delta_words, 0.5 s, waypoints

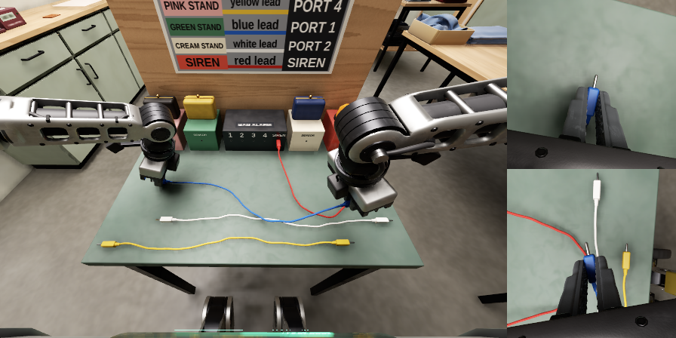R 205 337 194, 34 94 9, 25 0 -97, 11. L -265 423 310, -35 94 1, 2 0 100, 11. Base. Head 0 50. Camera 447, 0 77 64, 100 0 0

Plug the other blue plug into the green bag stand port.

R left 41 up 7 away 50 ccw 12 close 11 L right 5 up 30 away 8 cw 11 close 11 B500500500
